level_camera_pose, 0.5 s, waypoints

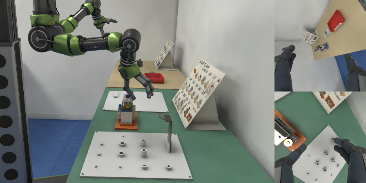R 27 308 1000, 45 89 2, 74 -36 -57, 73, tips 0 -46 146, 12 44 147, -12 44 147. L -182 93 1803, 55 50 67, -32 87 -38, 126, tips 0 75 145, 12 -74 147, -12 -74 147. Base. Camera 1282, 1 28 96, 100 -4 0
R507577500545589502574464443073t500500500i500500500m500500500 L454523701555550567468587462126t500500500i500500500m500500500 B500500500

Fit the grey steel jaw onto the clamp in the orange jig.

R526577486514599497520495402073 L454523701555549567468587462126
